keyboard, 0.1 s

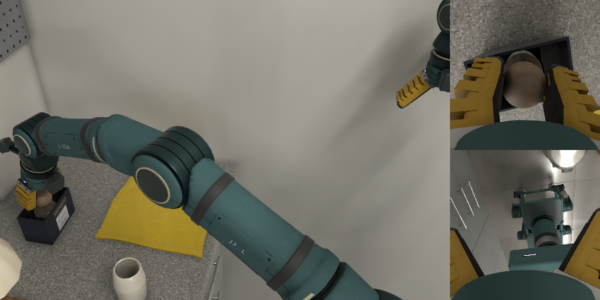R 418 499 773, 0 100 0, 98 0 -20, 87. L -404 686 721, -28 94 18, 55 0 84, 37. Camera 782, 0 62 79, 100 0 0

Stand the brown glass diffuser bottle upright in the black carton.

L> z19
